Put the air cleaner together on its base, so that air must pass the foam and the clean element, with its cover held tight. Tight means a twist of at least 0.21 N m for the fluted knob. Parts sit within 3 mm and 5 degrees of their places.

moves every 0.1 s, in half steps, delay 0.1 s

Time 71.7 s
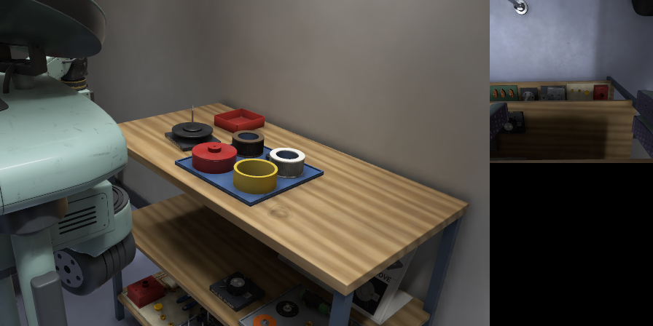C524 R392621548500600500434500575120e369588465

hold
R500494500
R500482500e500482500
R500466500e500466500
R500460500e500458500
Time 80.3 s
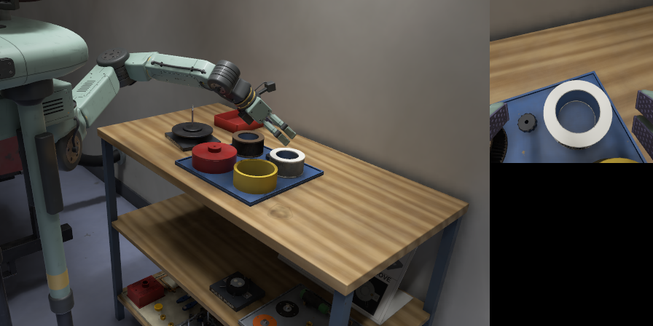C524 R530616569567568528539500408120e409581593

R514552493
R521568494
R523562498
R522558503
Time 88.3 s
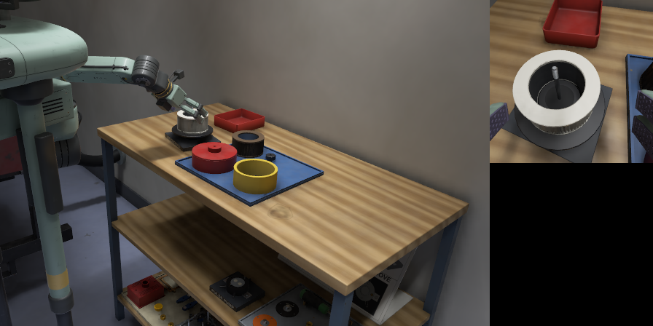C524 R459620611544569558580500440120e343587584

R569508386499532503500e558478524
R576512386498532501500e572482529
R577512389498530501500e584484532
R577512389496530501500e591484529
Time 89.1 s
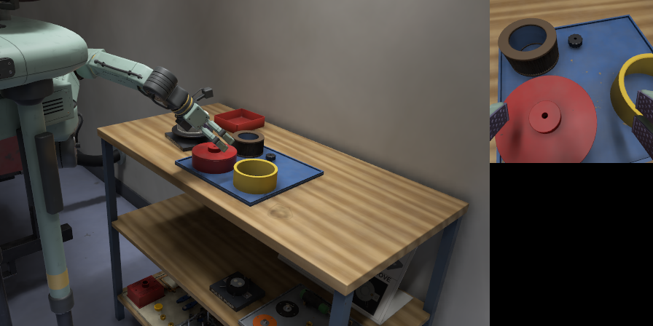C524 R488622564561571534547501412120e374579594

R556510418498524501500e592530514
R543508436498520501500e573526508
R530504453497514499500
R522502467499510498500
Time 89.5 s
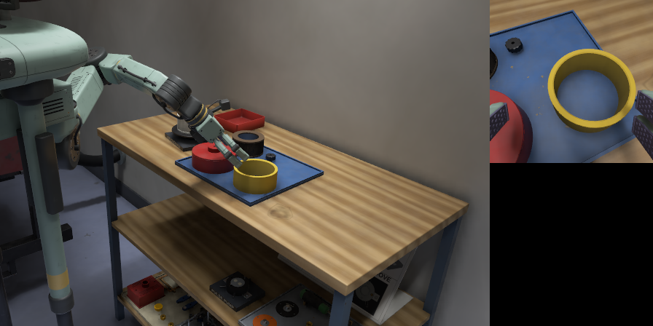C524 R500624546566572522532500405120e394582596

R511502483
hold
hold
hold
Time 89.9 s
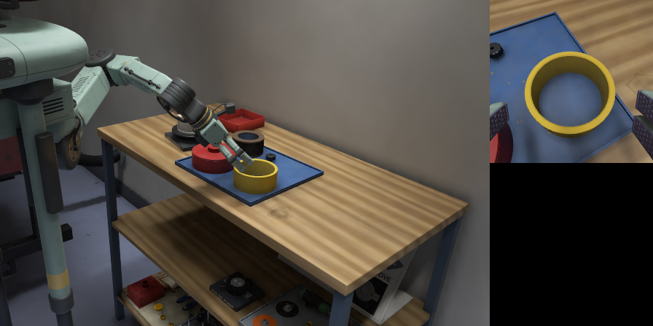C524 R503625542567572519527500404120e399582595

R503520501
R505542502
R507554502
R509552501
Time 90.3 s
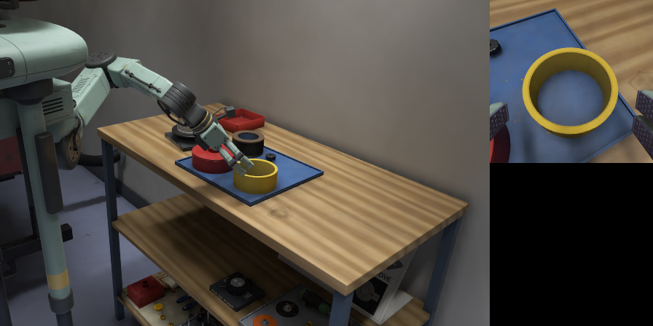C524 R503629542567572519527500404120e400584596

R511542502
R514530503
R510516503
hold
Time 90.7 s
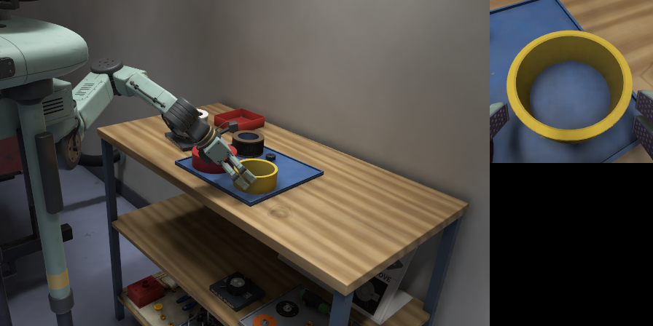C524 R505638543567572519527500404120e402589597

hold
hold
R500500500499500503488
hold
R500498500500500500500
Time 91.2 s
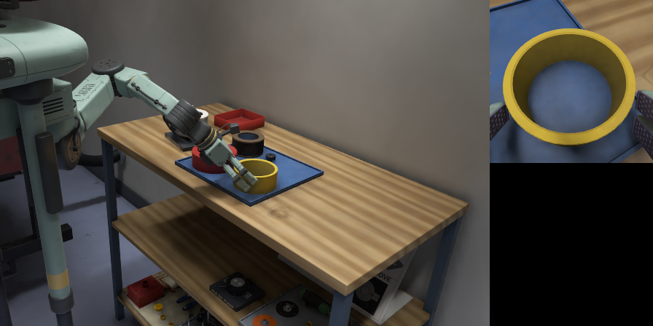C524 R506639543567572519527500404118e403589597

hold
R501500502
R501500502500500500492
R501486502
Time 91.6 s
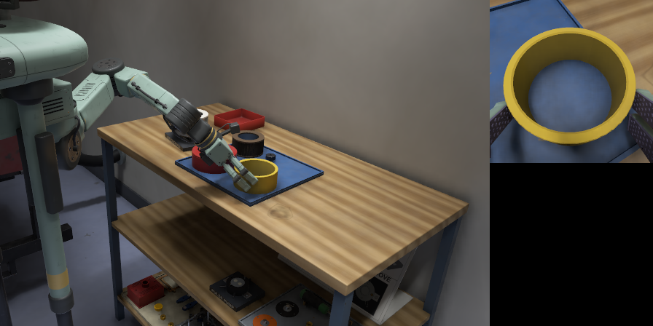C524 R506639543567572519527500404113e403589597

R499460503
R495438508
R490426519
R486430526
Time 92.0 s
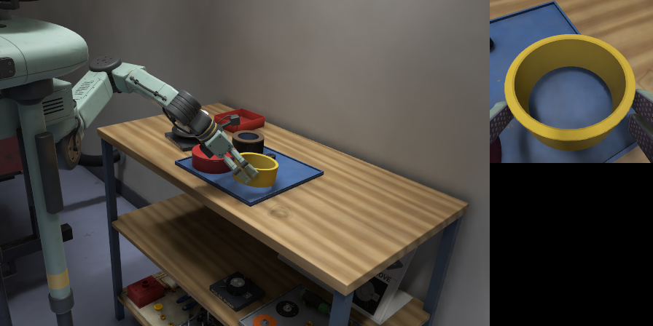C524 R506633543567572519527500404114e401586596

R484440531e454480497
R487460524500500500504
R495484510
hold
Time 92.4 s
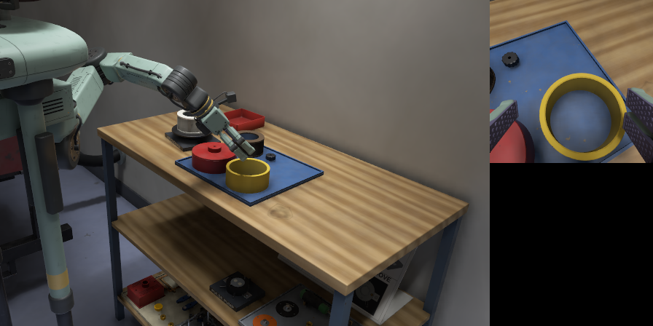C524 R502619549567572518527500404105e392582596

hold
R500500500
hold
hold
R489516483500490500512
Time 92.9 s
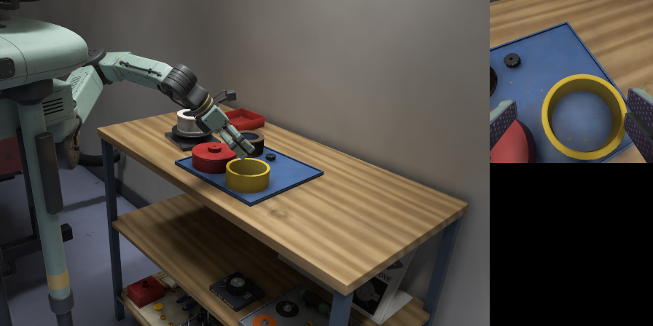C524 R502619549567572519527500404108e392582596

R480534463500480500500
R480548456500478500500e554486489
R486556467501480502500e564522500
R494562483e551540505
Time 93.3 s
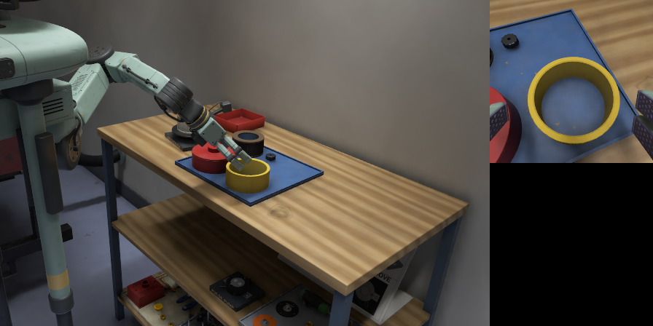C524 R499626543564572527539500408120e399579594

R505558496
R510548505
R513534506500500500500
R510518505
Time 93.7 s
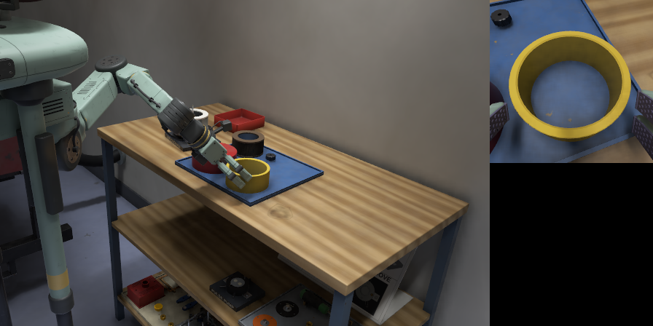C524 R500636542562573529542500409120e406586595

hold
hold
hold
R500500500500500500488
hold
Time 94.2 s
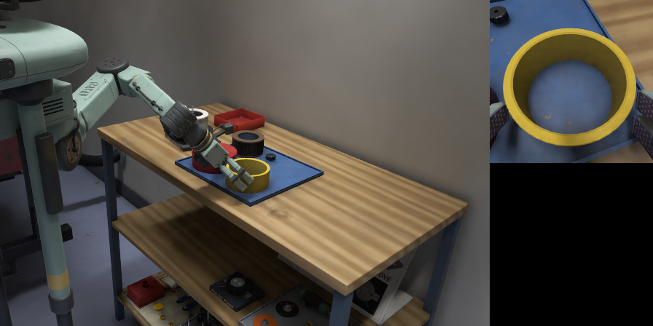C524 R501639543562573529542500409120e407588596

hold
hold
hold
R500500500500500500492
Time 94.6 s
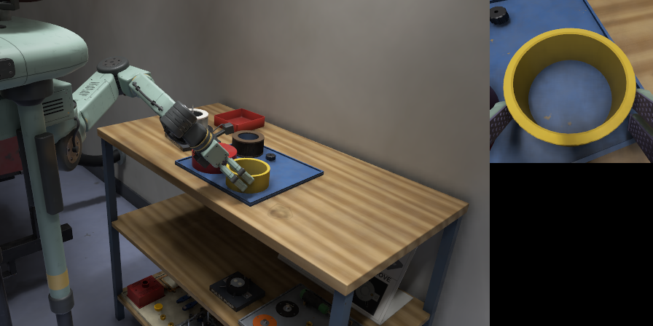C524 R501639542562573529542500409114e407587595

R501486502
R499462503
R495438510
R490424520
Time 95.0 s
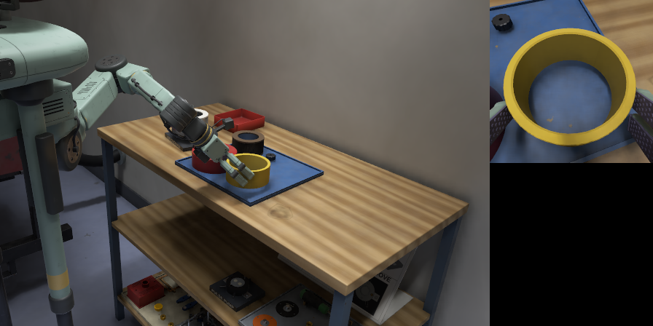C524 R501635543562573529542500409113e406586595

R487428528
R486442531
R490462525
R496482512
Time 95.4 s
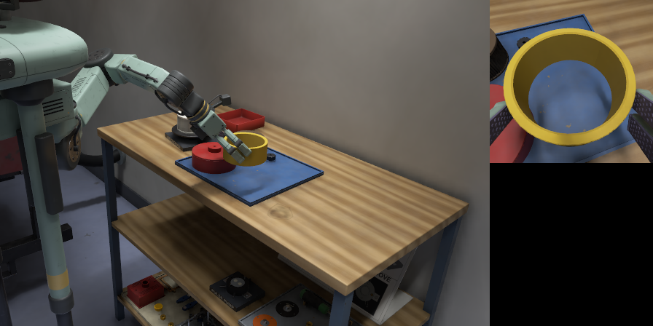C524 R498620549562573529542500409113e398582595

hold
hold
hold
hold
R487492522500494500500e474496503
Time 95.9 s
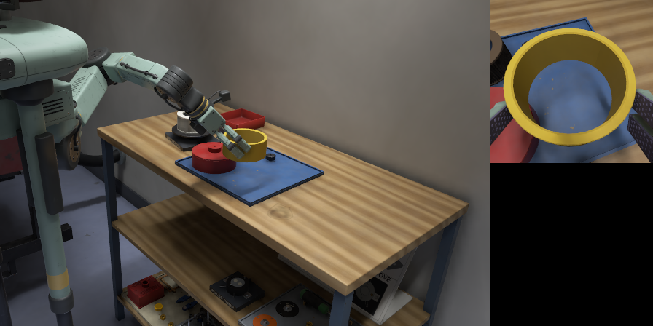C524 R498619549562573529542500409113e396582595

R473484548500488500500e453494500
R457474575500482500500
R447470589500478500500
R440466600500476500500
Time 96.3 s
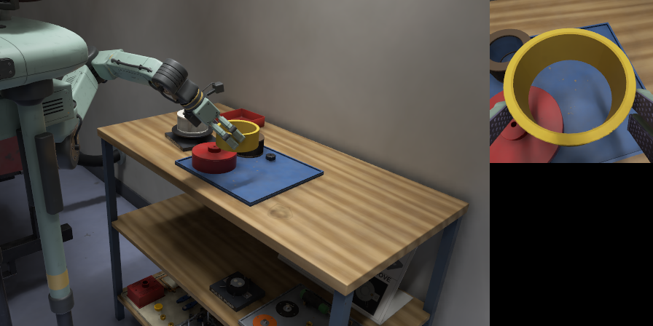C524 R491615560559573535550500414113e388582596

R439464603500474500500
R439468603501474502500e425502487
R438474605501472502500e426502484
R438482605500472500500e433508484
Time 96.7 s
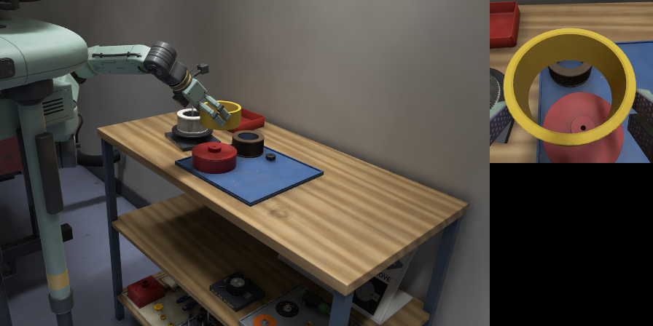C524 R478608582552573545565500424113e370584594

R438488605502474499500e439514484
R437494608502474499500e440514481
R439502603500476500500
R448516587501478502500
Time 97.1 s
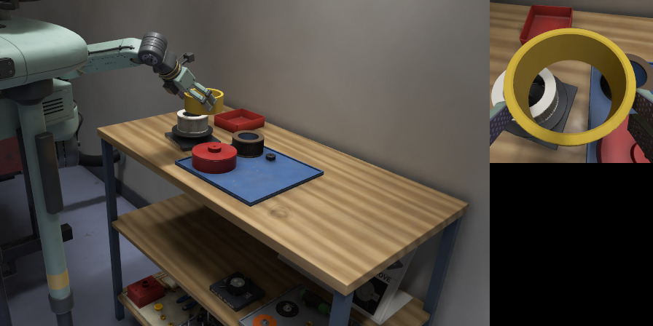C524 R465606604543573553578499438113e356587591

R457532571501482502500
R473540544502490499500
R485538524502494499500
R495524510
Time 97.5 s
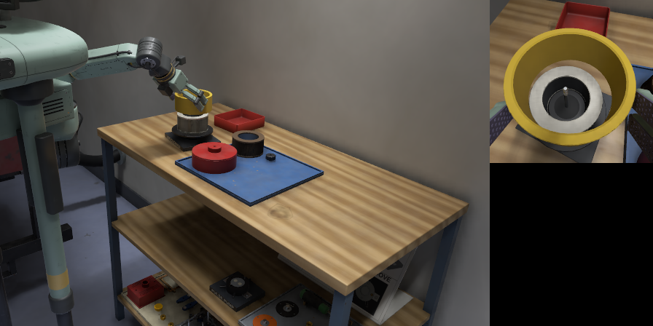C524 R458611617537573557584500446113e349592589

R499510503
hold
hold
R500512500
R500524500
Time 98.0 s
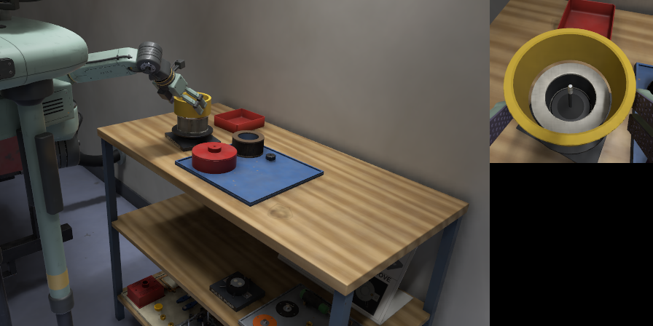C524 R457614618536573558585500447113e348594589

R500532500
R502532499
R502530499e494512500
R499532498e493510498
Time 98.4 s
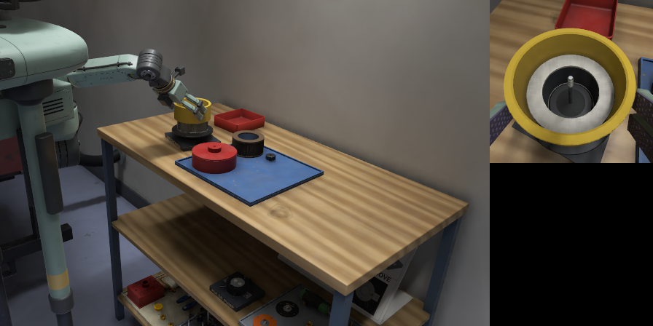C524 R457620618536573558585500447113e347597589

R497532499
R500530500
R500528500
R499522498
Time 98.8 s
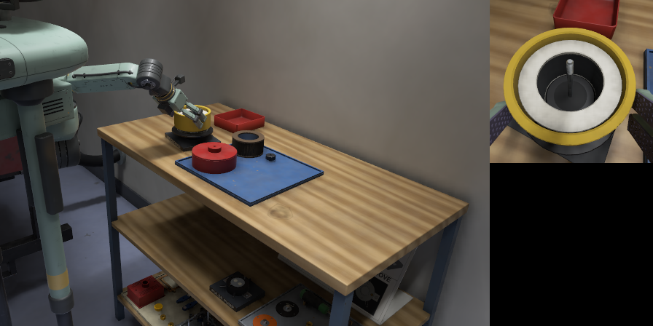C524 R457627618536572559585500447113e347600589

R500512500
R500504500
hold
hold
R500504500498500501514
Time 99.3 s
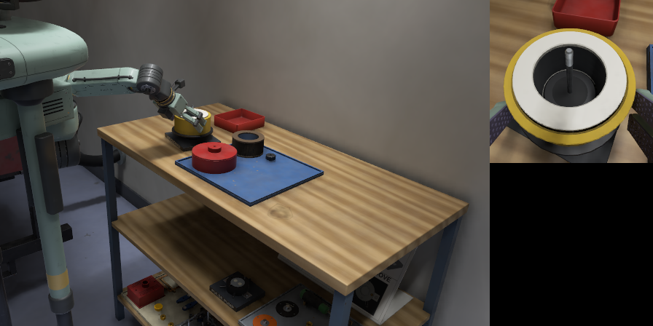C524 R457629618537572559585500447113e346601589

hold
hold
hold
hold
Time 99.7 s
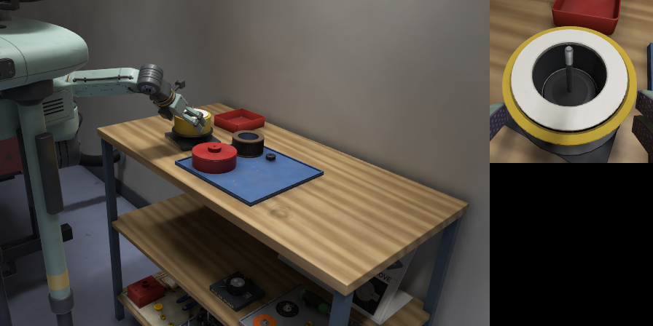C524 R457630618536573558585500447120e346602589

hold
R493480481500504500500
R491460458498508501500
R507452432497514503500
R531456410497522503500
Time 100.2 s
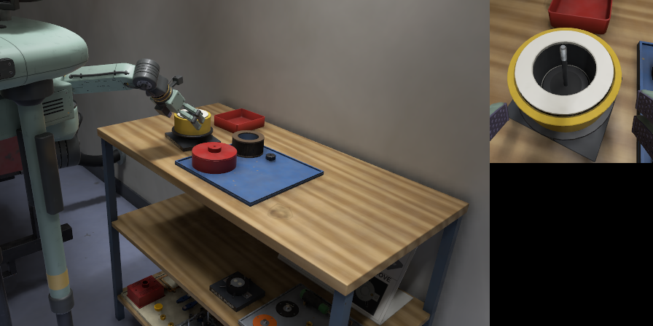C524 R456625612538573556583500444120e345600588

R552470403495526504500
R564478400495528504500e563464522
R567486404496526506500
R565488409495526504500
